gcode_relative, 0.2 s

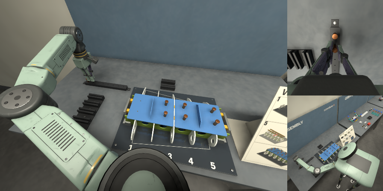R 766 323 48, 0 0 -100, 98 -20 0, 13. Base. Head 0 49. Camera 234 0 482, 66 0 -75, 0 -100 0

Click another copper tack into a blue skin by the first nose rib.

G91 G1 X-17.9 Y-21.1 Z21.1 A0.0 B0.0 C0.0 S0.0
